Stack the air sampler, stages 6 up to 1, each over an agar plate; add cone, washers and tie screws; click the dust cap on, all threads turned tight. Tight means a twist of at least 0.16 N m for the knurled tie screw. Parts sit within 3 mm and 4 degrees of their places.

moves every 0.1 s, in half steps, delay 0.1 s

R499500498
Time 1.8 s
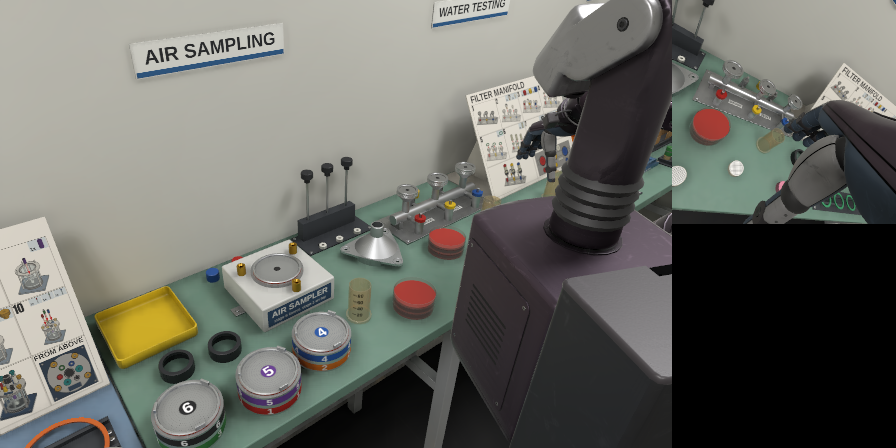C533 R598607469500600500476500597080t513490603i518589604m503590605r489590602l476588586e659568407

B500500503
B501499511
B502498522
B502496534
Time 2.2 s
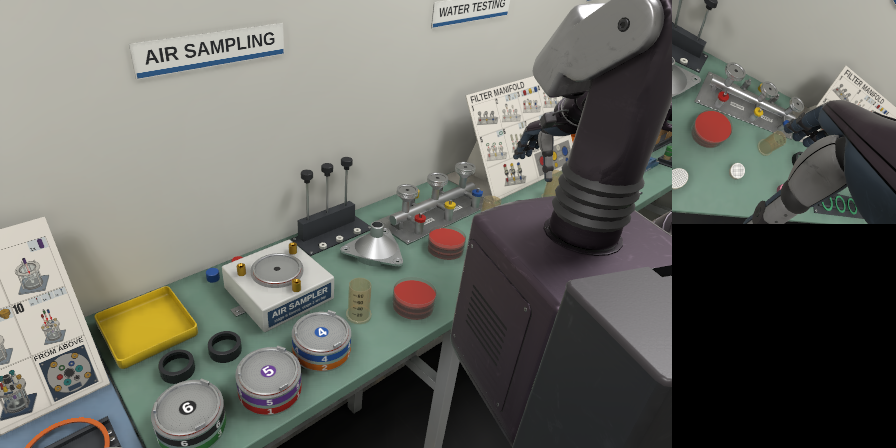C533 R596607470500600500474500597080t513490603i518589604m503590605r489590602l476588586e658568409

B503495544
B504494554
R497498500 B504494562
B504494569
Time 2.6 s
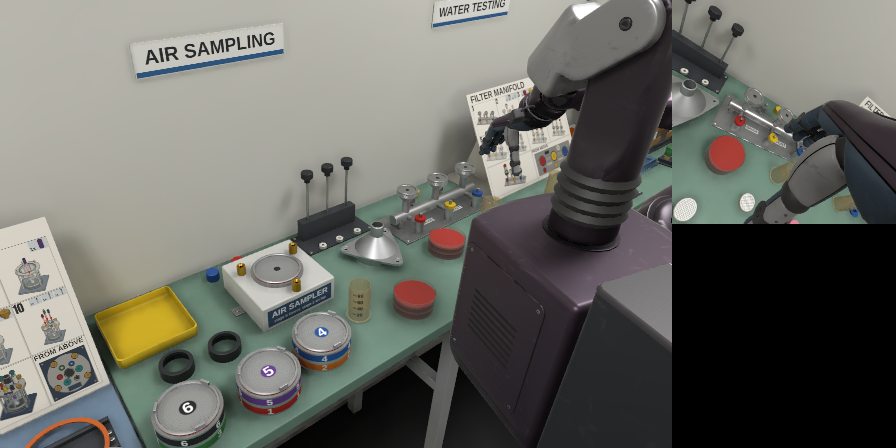C533 R579607476500600500461500592080t513490603i518589604m503590605r489590602l476588586e651568422

B505493574
B506492579
B506492582
B506492581
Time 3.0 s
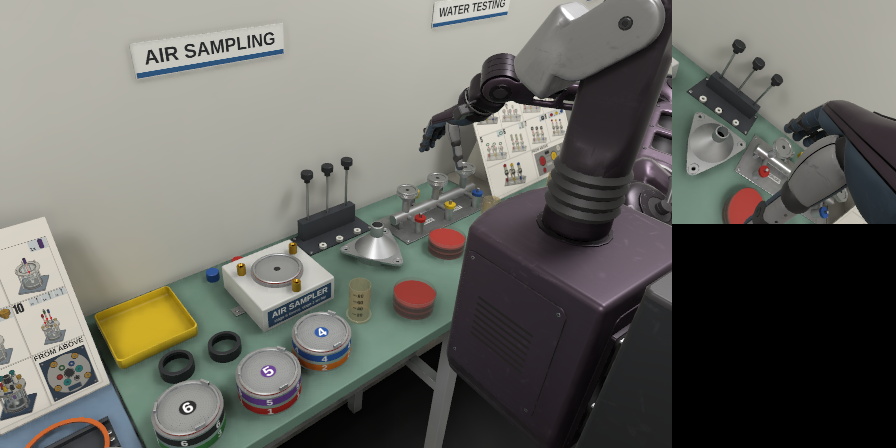C533 R551607479500600500442500581080t513490603i518589604m503590605r489590602l476588586e633568442

B506492580
B506492579
B505493574
B504493568
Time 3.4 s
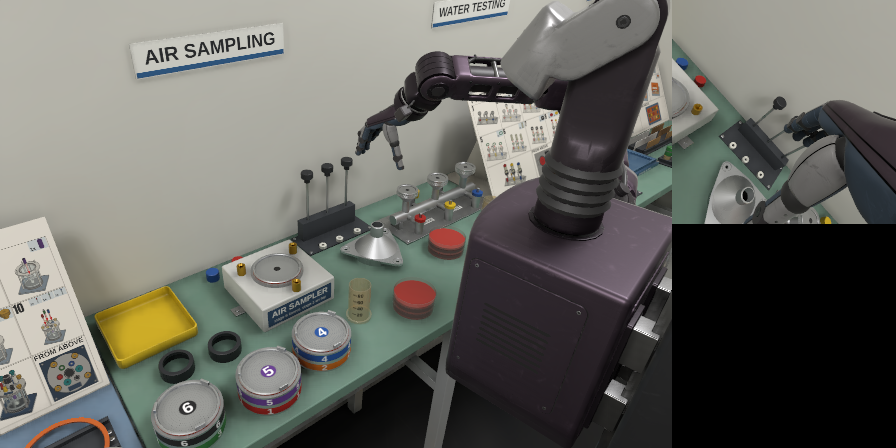C533 R520607476500600500425500566080t513490603i518589604m503590605r489590602l476588586e609568459

B504494562
B504495553
B503496543
B502496532
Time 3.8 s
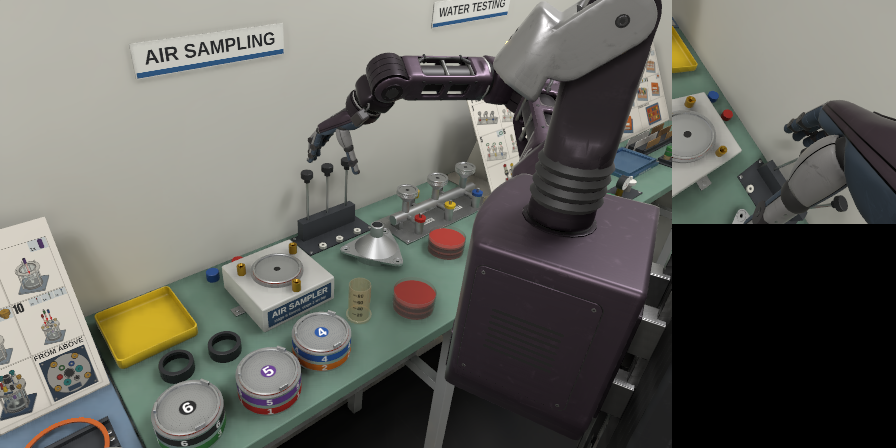C533 R499607469500600500414500552080t513490603i518589604m503590605r489590602l476588586e588568468

B501497521
B501499510
hold
hold
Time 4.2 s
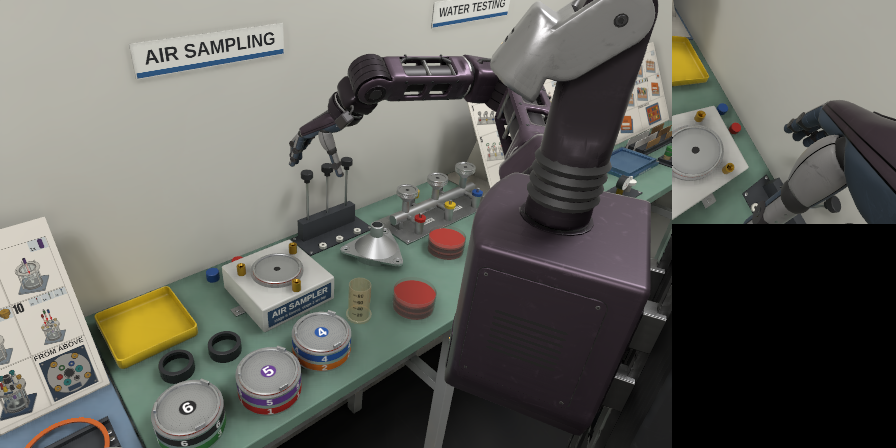C533 R493607466500600500412500547080t513490603i518589604m503590605r489590602l476588586e580568470

hold
hold
hold
Rt500498500i500503499m500501500
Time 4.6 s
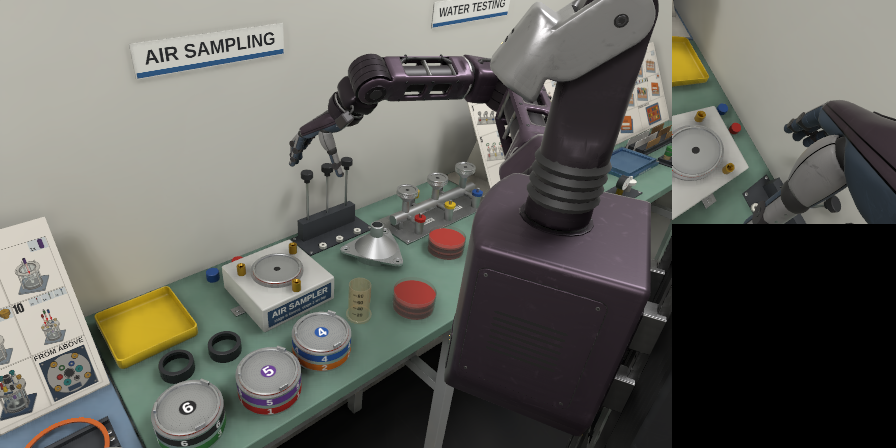C533 R493607466500600500412500547080t513490603i518589604m503590605r489590602l476588586e580568470

Rt500492496i500509495m500506497r500503499l500501499
Rt499486492i500514492m500513492r500508495l499506496
Rt499484489i500517488m500515490r500516489l499509493
Rt500487490i500512491m500514490r500517488l498515486
Rt500492493i500509492m500510493l499511489
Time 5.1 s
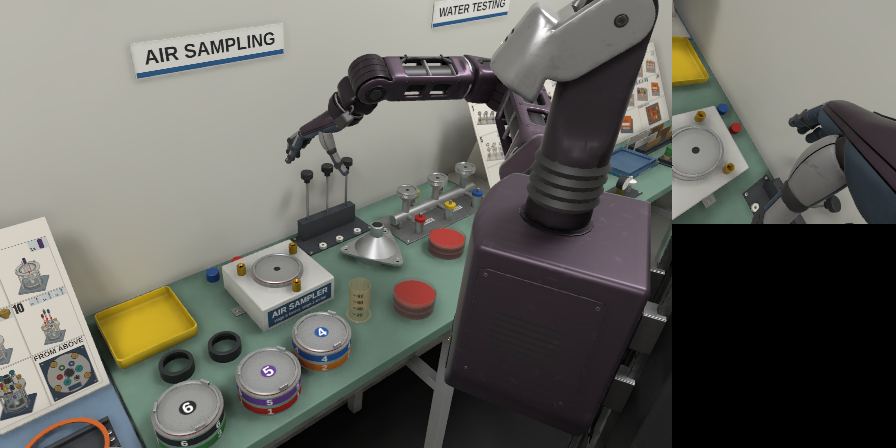C533 R493607466500600500412500547080t512477596i518601598m503601599r489598597l476592583e580568470

Rm500505495r500506495
Rt500498498i500503497
R500500497t501501501i500495503m500495503r500496503l500499501
R512510492500490500500t501508507i500485510m500489509r500488509l501495505
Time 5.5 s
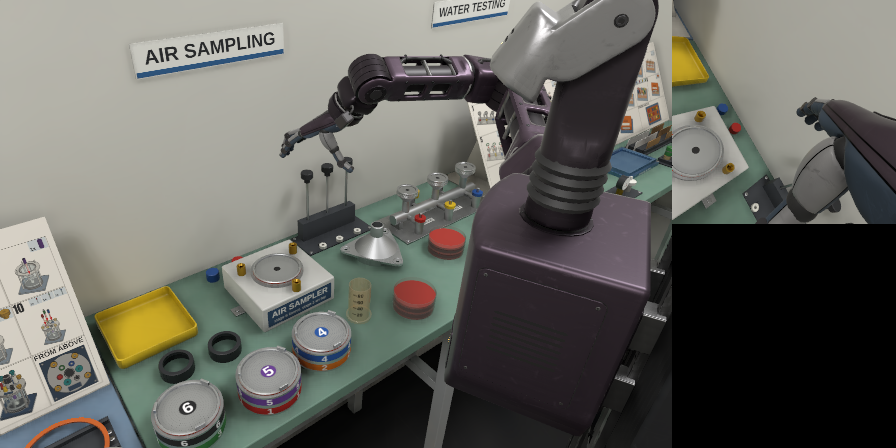C533 R493607466500600500412500547080t512469589i518610590m503610591r489610588l475601575e580568470

R531526487500478500500t500511509i500487510m500489509l501495505
R553546478500460500500t500511508i500490507m500489508r500490507l500495504
R570562474501446502500m500495503r500495503l500496503
R579572469501438502500t500506503m500496502r500497502
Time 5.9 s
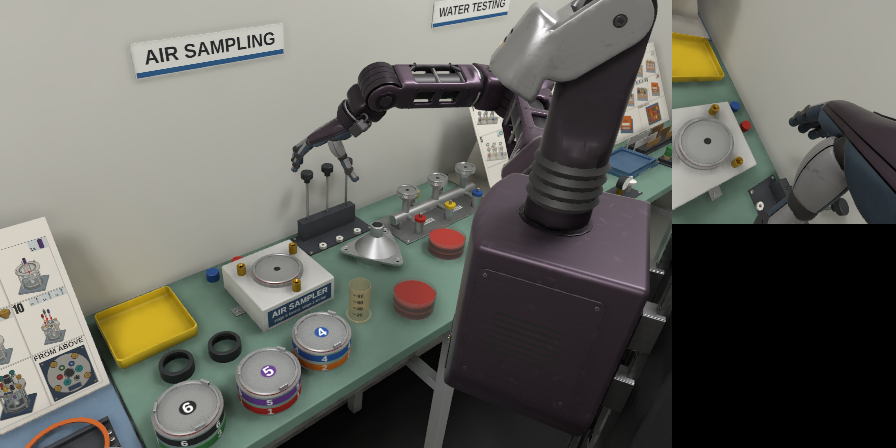C533 R498611464500600500406500535080t512479598i518597600m503599600r489598597l476595580e586573470

R583574468501434502500t500499499i500497501m500499500
R582574466498434501500t500494496i500499500m500499501
R580574468498434501500t500501500
R582574469500434500500t500503501i500499500m500499500e562544462
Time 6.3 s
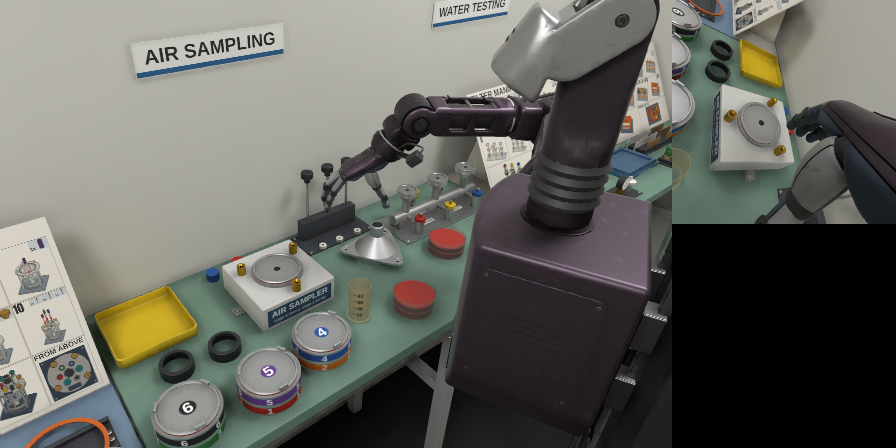C533 R514626458499600500400499492080t513481599i518593602m503595602r489596599l476593582e604585465

R580574471500434500500t500508503i500496501m500498500
R580574468500434500500t500509503i500495502m500497500
R580576468500434500500t500500501i500502499m500501500
R576576472500434500500t500499500i500503499m500500501
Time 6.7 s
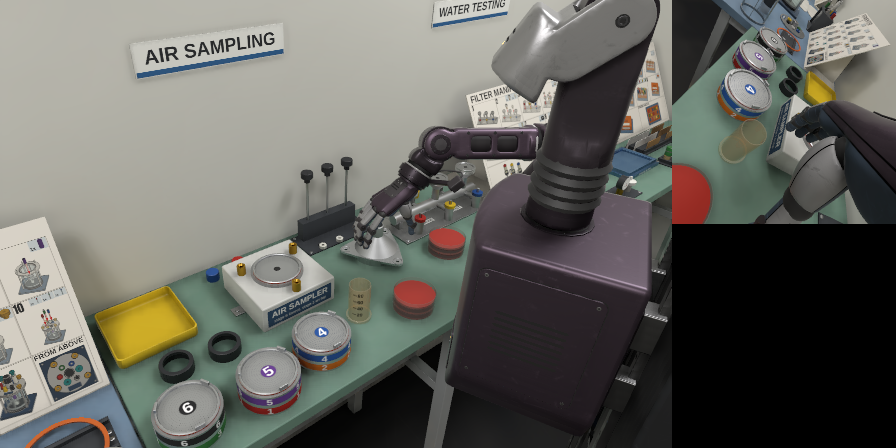C533 R530640453498600499413498451080t513487601i518590603m503593602r489595599l476593582e615592457

R567574477500438500500t500496499i500504499m500502500e506486498
R547564484500452500500e492476509
R525552489500470500500e480476517
R506532495502486499500
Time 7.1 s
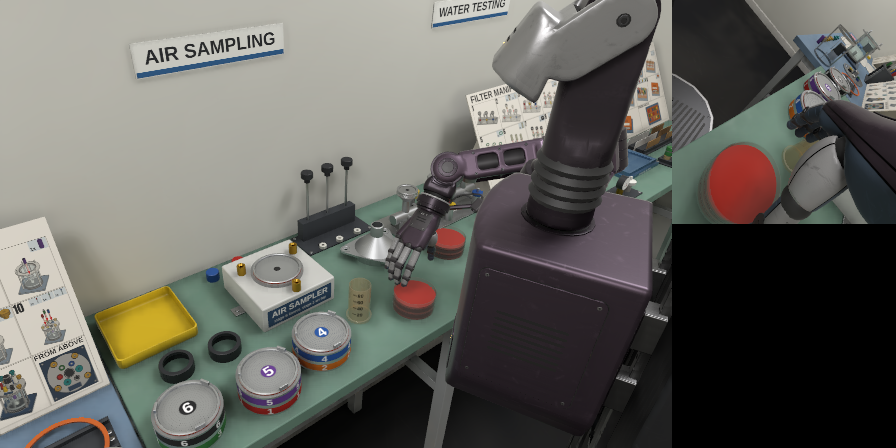C533 R544655448498600498439497421080t512485601i518594602m503595603r489595599l476593582e617591456

R500514497502494499500
hold
hold
hold
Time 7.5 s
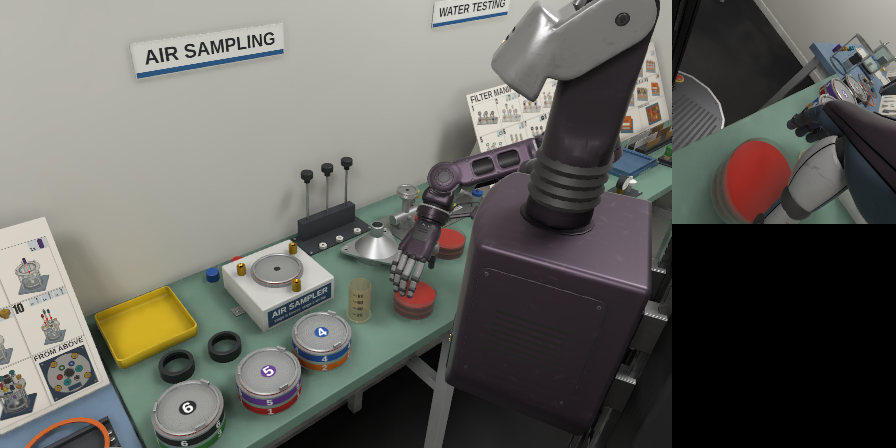C533 R545659447499600498445497417080t512484601i518594602m503595603r489595599l476593582e615589458

hold
hold
R496498498
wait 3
R499520498
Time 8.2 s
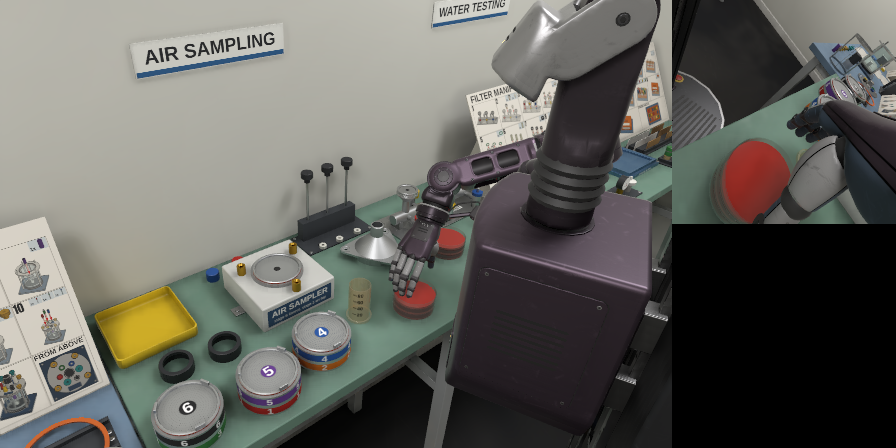C533 R544659447499600498445497417080t512484601i518594602m503595603r489595599l476593582e615589458

R496540498
R496546498e473490521
R496536498e475492517
R499520498e485494510
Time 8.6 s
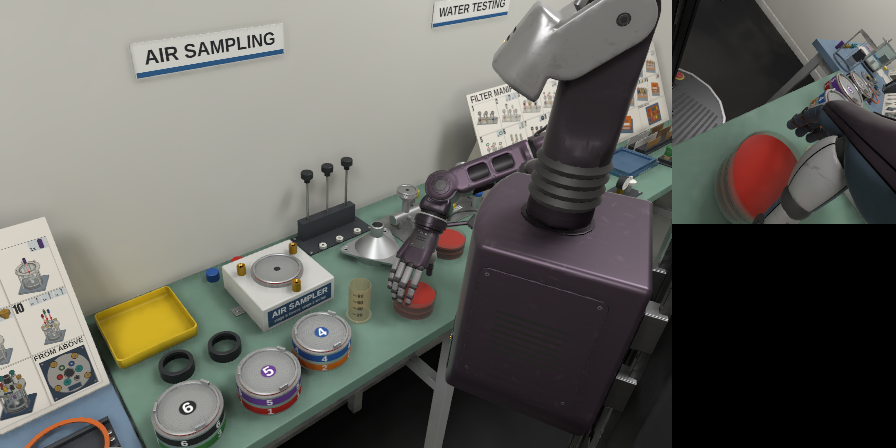C533 R544664447499600498445497417080t512484601i518594602m503595603r489595599l476593582e611589460

hold
hold
Rt500504502i500494503m500494503r500494503l500495504
Rt500512504i500488504m500488503r500488503l500490506
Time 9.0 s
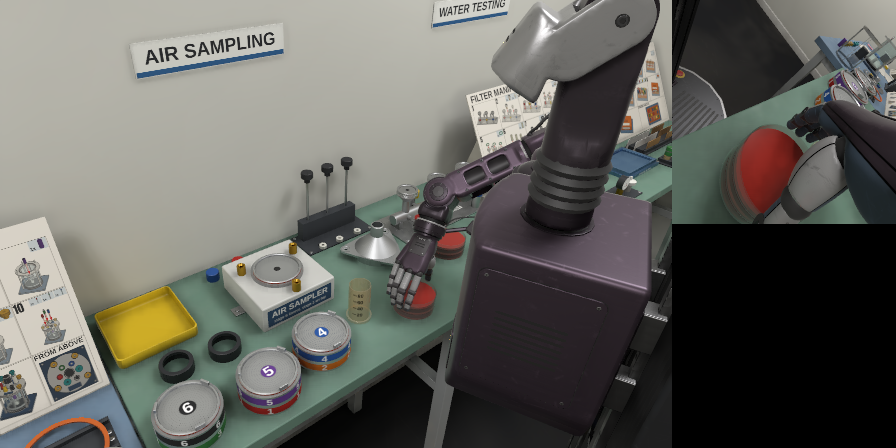C533 R544667447499600498445497417080t512484601i518594602m503595603r489595599l476593582e610588461

Rt500512504i500487503m500488502r500488502l500491506
Rt500504501i500497501m500501500r500495501l500496502
Rt500504501i500501500m500503500
Rt500509502i500499501m500501500
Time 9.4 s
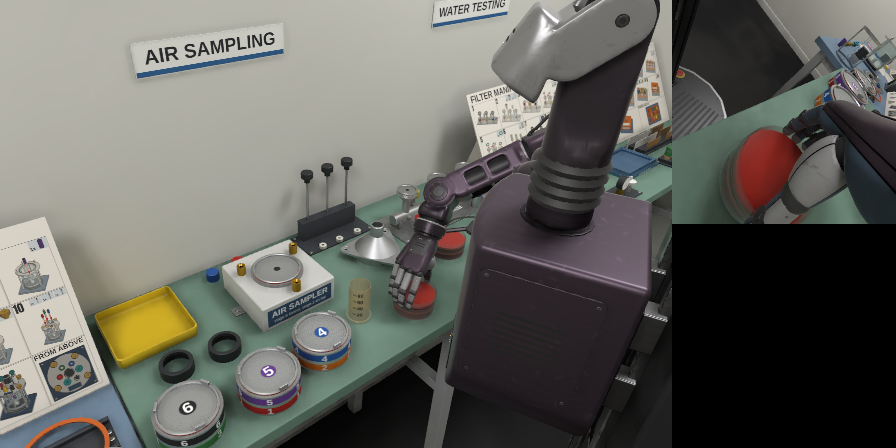C533 R544667447499600498445497417080t512490603i518586605m503586605r490584602l476584588e610588461

Rt500510502i500495501m500498500
Rt500508502i499493502
Rt500512503i499488503m500493501r500495500l501497502
Rt501514503i499487502m500492500r500493500l501495502
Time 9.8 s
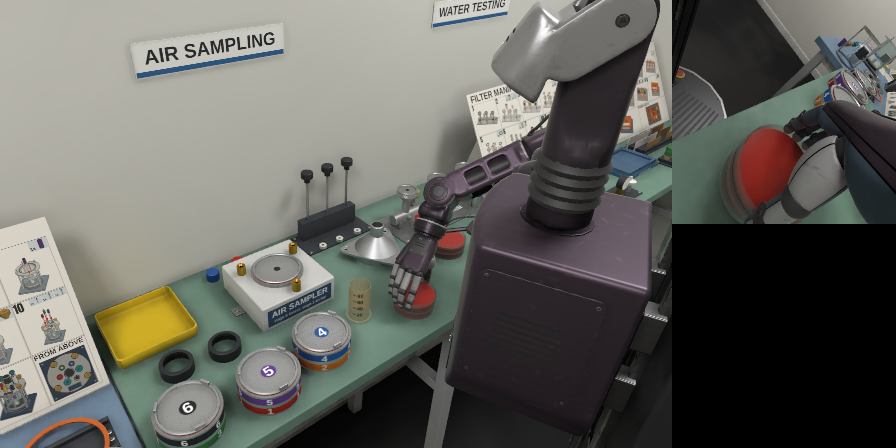C533 R544667447499600498445497417080t512492604i518588604m503588605r489585602l476584588e610588461

Ri500488502r500499500
Ri500491502m500495500r500499500l500498501
R499498498
R499484498
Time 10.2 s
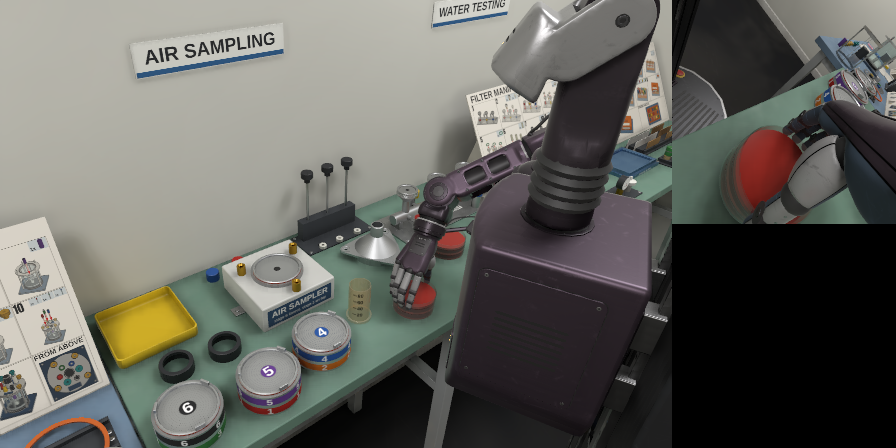C533 R544667447499600498445498417080t513491604i518586605m503586605r489583602l477580590e610588461

R497466497
R492448499t499515503m501495501
R483436499
R467438502
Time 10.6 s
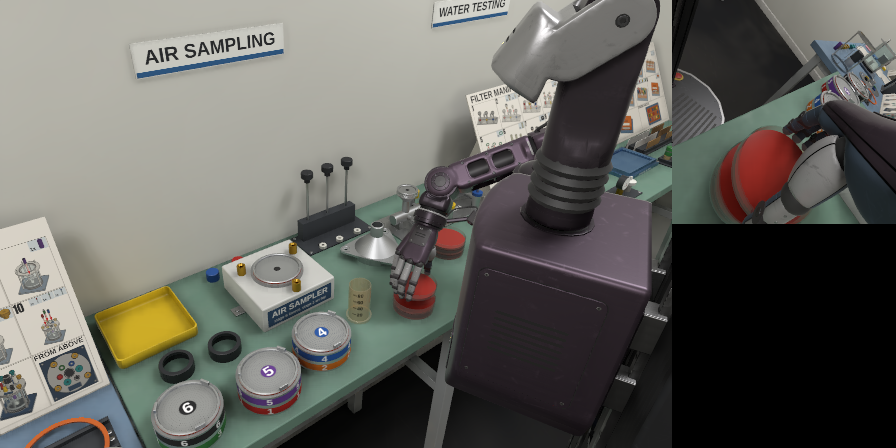C533 R543660447499600498445498417080t513491604i518586605m503586605r489583602l477580590e612587460

R453446504
R433462508
R417472511
R397480512
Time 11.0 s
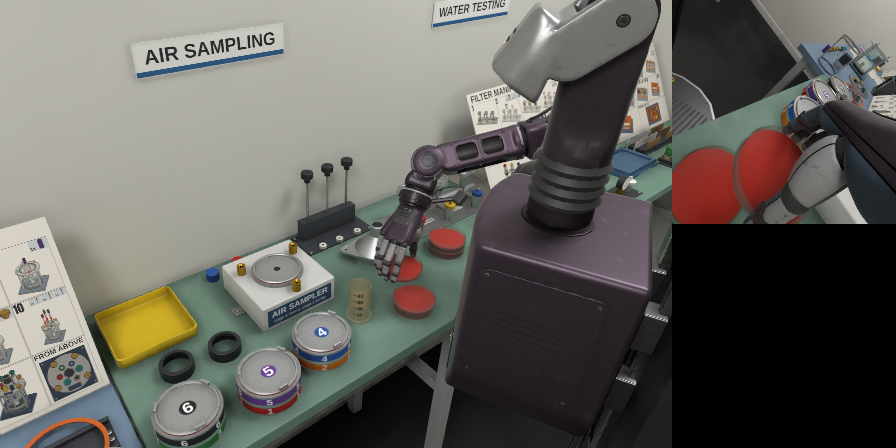C533 R533650448499600498445498417080t513491604i518586605m503586605r489583602l477580590e608587462

R385484514
R377486513
R376486515e377488526
R378488515e382488517
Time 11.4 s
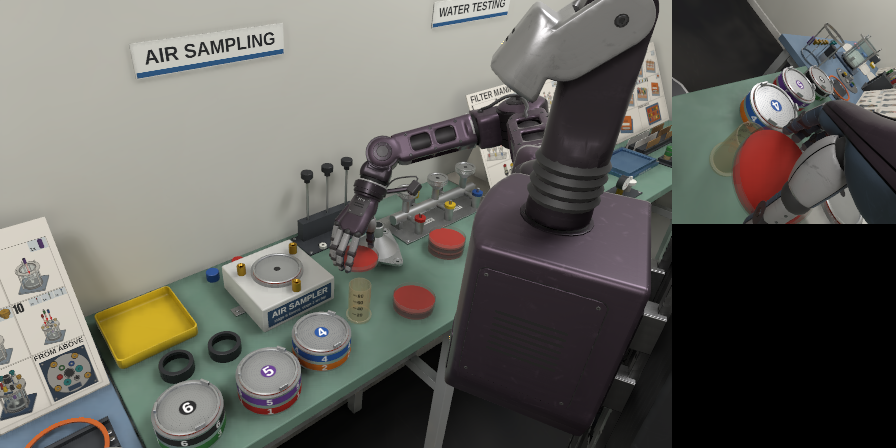C533 R511647452499600498445498417080t513491604i518586605m503586605r489583602l477580590e588585470

R378488515e380490505
R383490514e384496497
R388494514
R407506511
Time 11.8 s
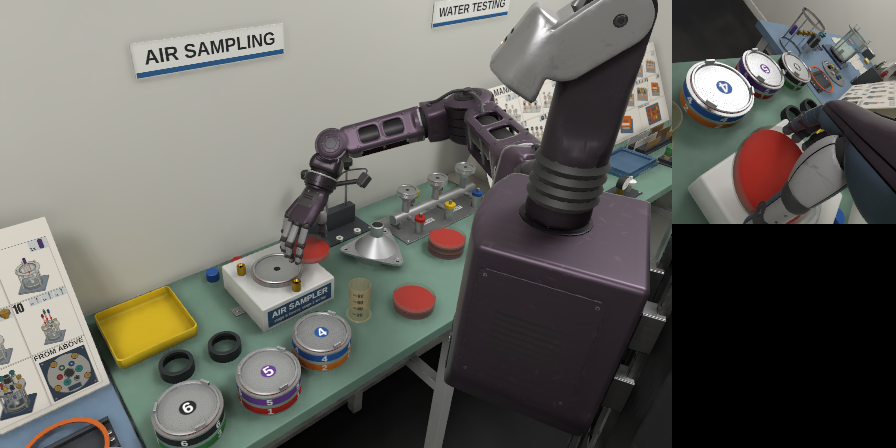C533 R487645455499600497445498417080t513491604i518586605m503586605r489583602l477580590e564583472

R430520507t499515503i499491502r501498500
R459534504
R480538501
R496526501
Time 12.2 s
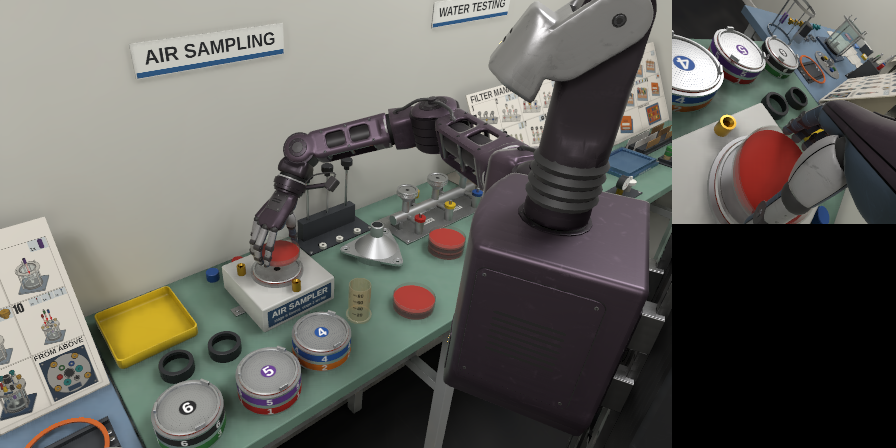C533 R475650457499600497445497417080t512491604i518586605m504586605r490583602l477580590e548586469

R500510500
hold
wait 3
R503498497
R505498496t500514503i498491502
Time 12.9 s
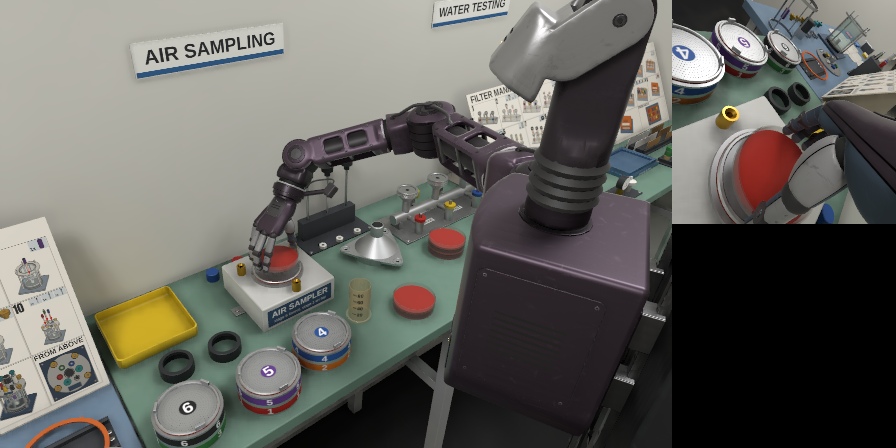C533 R474652457499600498445498417080t512491604i518586605m504586605r490583602l477580590e547589468

hold
hold
hold
R497508497
R495518494499500498500
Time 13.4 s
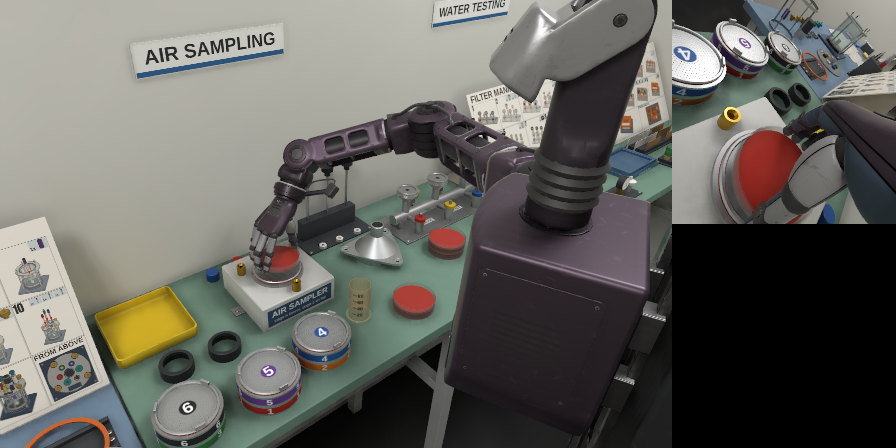C533 R475652457499600498445498417080t512490604i517586605m503586605r490583602l477580590e548588469

R495526494
R498522494
R500514497e493500498
Re494496500
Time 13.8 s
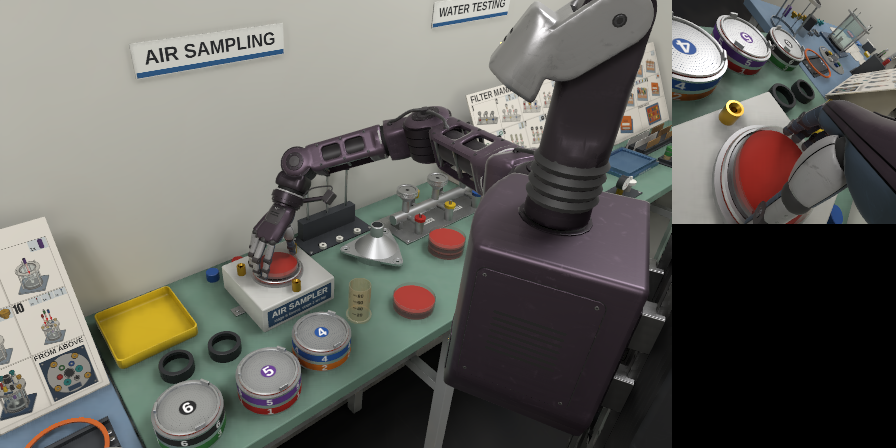C533 R474656456500600497445497417080t512490604i517586605m503586605r490583602l477580590e546591468

hold
hold
Rt501507502i500496501m500498500
R502502499t500501500i500499500m500500501r500501500
Rt500498499i500502500m500502500r500502500l500502499
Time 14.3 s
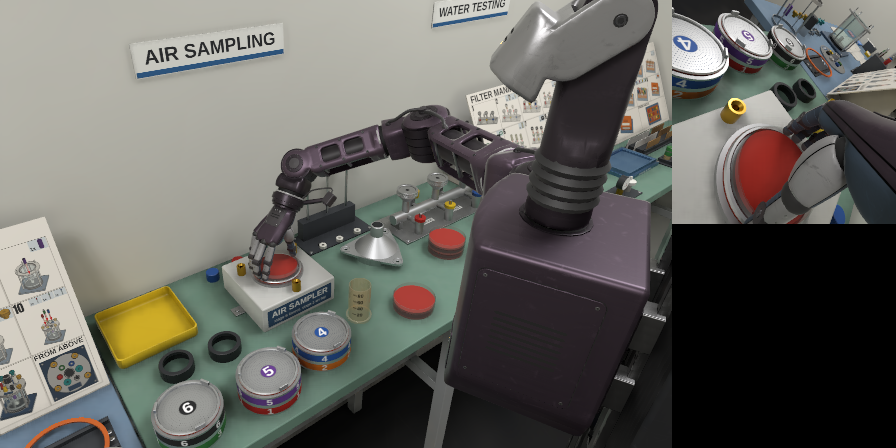C533 R474657456500600497445497417080t512490603i517586605m503586605r490583602l477580590e545590468

R500498497t500496498i500504499m500504500r500504500l500504498
R500488497t499493496i500510495m500510496r500513497l500510494
R500476497t500494497i500508496m500510496l500509494
R500466497t500498499i500504497m500506497l500507496
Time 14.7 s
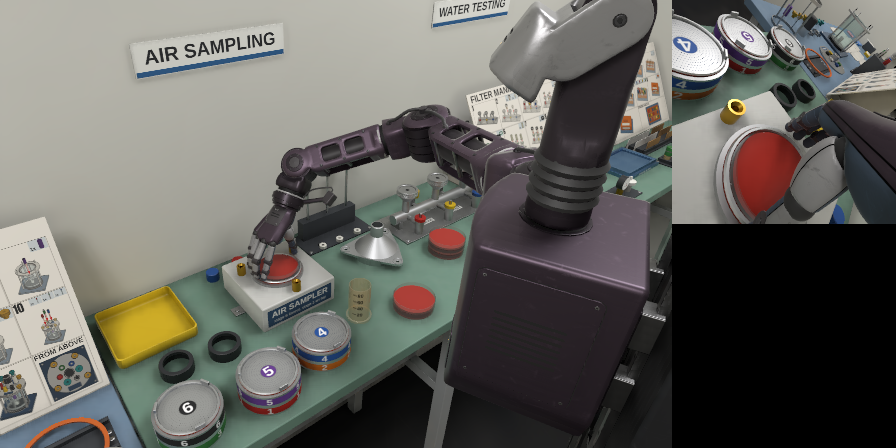C533 R474656456500600497445497417080t512484600i517592603m503593604r490592601l477586586e545590468

R500466497t501500500m500501499r500502499l500506497
R500476497m500499500
hold
Rl499502498
